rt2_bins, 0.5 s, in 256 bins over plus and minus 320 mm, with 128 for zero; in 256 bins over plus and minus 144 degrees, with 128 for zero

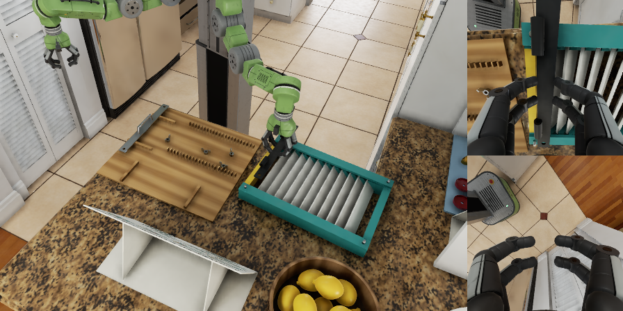R 489 -347 114, 0 0 -100, 90 -43 0, 27, tips 18 -21 130, 18 22 131, -18 22 131, -18 -21 131. L 267 581 88, -1 0 -100, -18 98 0, 22, tips 18 19 146, 18 -19 146, -18 -19 146, -18 19 146. Base. Camera 1123 1068 1053, -54 -43 -72, -65 76 3

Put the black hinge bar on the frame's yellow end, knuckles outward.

0 128 128 128 128 128 128 201 128 128 128 128 128 128 128 128 128 128 128 128 144 123 126 128 129 128 242 128 128 128 128 128 128 128 128 128 128 128 128 128 128 128
